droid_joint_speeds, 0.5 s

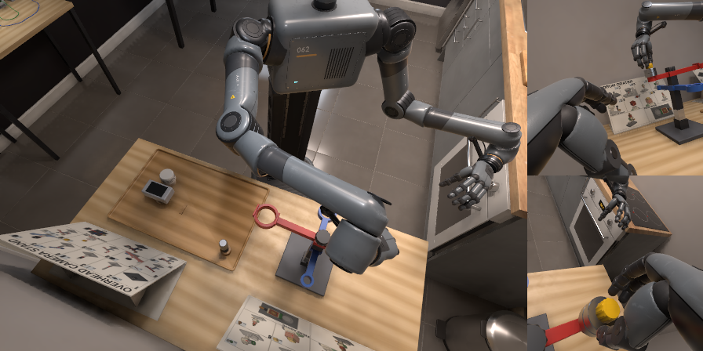R joints 76 30 -48 60 102 -85 -55, 652 -20 318, -3 -1 -100, -14 99 -1, 43, tips 17 17 123, 26 76 125, 6 77 125, -13 41 66. L joints 7 19 39 95 93 -96 -43, 494 353 208, 15 -73 -67, -68 41 -60, 96, tips 17 13 122, 29 -106 123, 6 -107 125, -18 -107 121. Torso joints 745. Base. Camera 795 -291 976, -50 9 -86, 16 99 1

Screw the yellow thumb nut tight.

[0.11, -0.15, 0.02, -0.32, 0.04, -0.19, -0.35, 0.91, 0.000, 0.021, 0.001, -0.003, -0.023, 0.000, 0.000, -0.023, 0.001, 0.000, 0.000, 0.000, 0.00, 0.00, 0.00, -0.01, 0.00, 0.00, 0.00, 0.00, 0.000, 0.000, 0.000, 0.000, 0.000, 0.000, 0.000, 0.000, 0.000, 0.000, 0.000, 0.000, 0.000, 0.000, 0.000, 0.000]
